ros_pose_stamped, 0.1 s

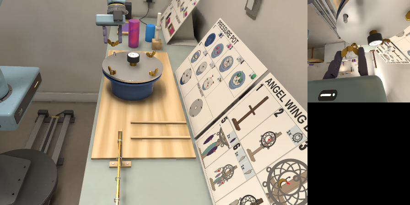R 530 103 194, 8 -55 -83, 99 14 0, 40. Base. Camera 565 -737 549, 11 79 -60, 99 -8 8
pose: {position: {x: 0.5298, y: 0.1026, z: 0.1936}, orientation: {x: 0.629, y: 0.721, z: -0.190, w: 0.218}}
gripper: {position: 0.0401}
base: {forward: 0.0000, left: 0.0000, turn_left: 0.000}

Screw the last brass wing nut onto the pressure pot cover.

pose: {position: {x: 0.5295, y: 0.1233, z: 0.1840}, orientation: {x: 0.612, y: 0.720, z: -0.211, w: 0.250}}
gripper: {position: 0.0303}
base: {forward: 0.0000, left: 0.0001, turn_left: 0.000}
